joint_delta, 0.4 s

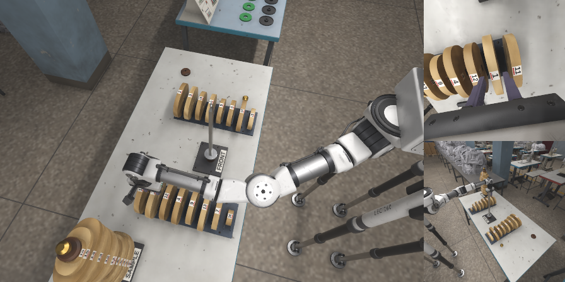R joints -42 76 69 47 -65 -95 89, 883 242 154, 0 0 -100, 100 0 0, 36. Torso joints 672. Base. Camera 604 469 1057, 12 -47 -88, -97 -25 1

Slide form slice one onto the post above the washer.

R504493502491505511504500 B500500500
